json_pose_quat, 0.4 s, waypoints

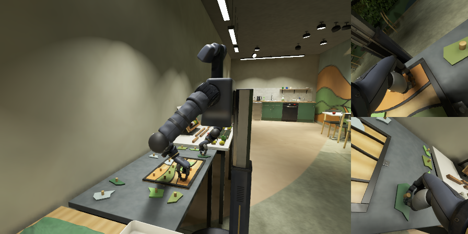R 202 -361 826, 0 0 -100, 94 -34 0, 3, tips 15 33 124, 16 57 126, 6 44 73, -10 40 65, -21 39 59. L 211 143 832, -1 0 -100, 100 2 -1, 2, tips 16 -33 124, 16 -57 126, 6 -44 65, -10 -42 58, -21 -41 53. Base. Camera -122 1165 1354, 35 -93 -14, -94 -35 0
{"right": {"position": [0.202, -0.361, 0.826], "rotation": [0.000, 0.820, 0.573, 0.001], "gripper": 0.003, "thumb": [0.015, 0.033, 0.124], "index": [0.016, 0.057, 0.126], "middle": [0.006, 0.044, 0.073], "ring": [-0.010, 0.040, 0.065], "little": [-0.021, 0.039, 0.059]}, "left": {"position": [0.211, 0.143, 0.832], "rotation": [0.003, -0.701, -0.713, 0.003], "gripper": 0.002, "thumb": [0.016, -0.033, 0.124], "index": [0.016, -0.057, 0.126], "middle": [0.006, -0.044, 0.065], "ring": [-0.010, -0.042, 0.058], "little": [-0.021, -0.041, 0.053]}, "base": [0.000, 0.000, 0.000]}

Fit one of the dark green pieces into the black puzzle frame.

{"right": {"position": [0.214, -0.335, 0.876], "rotation": [0.005, 0.769, 0.640, -0.001], "gripper": 0.000, "thumb": [0.016, 0.040, 0.122], "index": [0.017, 0.051, 0.124], "middle": [0.006, 0.044, 0.069], "ring": [-0.010, 0.040, 0.061], "little": [-0.021, 0.039, 0.055]}, "left": {"rotation": [0.003, -0.701, -0.714, 0.003], "gripper": 0.007, "thumb": [0.016, -0.029, 0.125], "index": [0.016, -0.061, 0.126], "ring": [-0.010, -0.042, 0.057], "little": [-0.020, -0.041, 0.053]}}
